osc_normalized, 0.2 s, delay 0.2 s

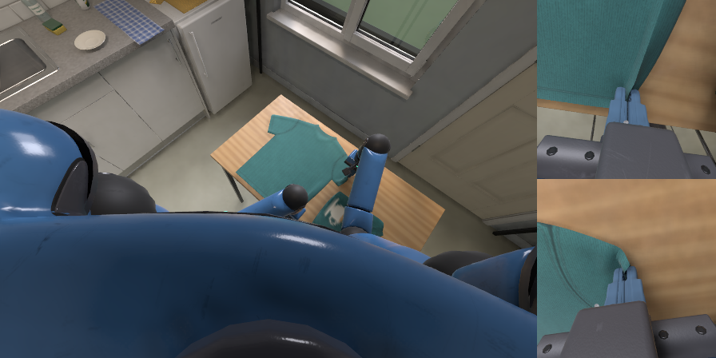R 478 -262 854, 0 0 -100, -52 -85 0, 4. L 252 -32 855, 0 0 -100, -51 -86 0, 5. Base. Camera 83 12 1620, 36 8 -93, 21 -98 0

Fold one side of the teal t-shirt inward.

[0.020, 0.028, 0.078, -0.063, -0.009, -0.005, 0.98, 0.001, 0.011, 0.034, -0.054, 0.013, 0.000, 0.86, 0.000, 0.000, 0.000]
